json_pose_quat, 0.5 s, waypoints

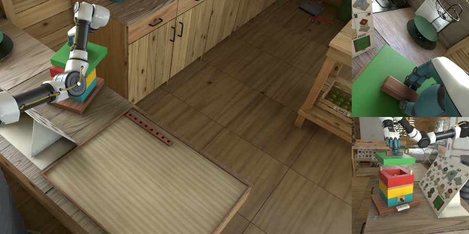R 466 -554 299, 0 0 -100, 69 73 0, 17, tips 16 29 124, 25 61 126, 7 61 126, -11 43 56, -22 42 51. Base. Camera -876 -366 1288, 61 -33 -72, -38 -92 10
{"arm": {"position": [0.466, -0.554, 0.299], "rotation": [0.001, 0.369, 0.929, 0.001], "gripper": 0.017, "thumb": [0.016, 0.029, 0.124], "index": [0.025, 0.061, 0.126], "middle": [0.007, 0.061, 0.126], "ring": [-0.011, 0.043, 0.056], "little": [-0.022, 0.042, 0.051]}, "base": [0.000, 0.000, 0.000]}

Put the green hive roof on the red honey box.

{"arm": {"position": [0.458, -0.558, 0.303], "rotation": [0.004, 0.374, 0.928, 0.005], "gripper": 0.002, "thumb": [0.018, 0.052, 0.116], "index": [0.023, 0.050, 0.122], "middle": [0.006, 0.048, 0.120], "little": [-0.021, 0.041, 0.051]}, "base": [0.019, 0.009, 0.059]}
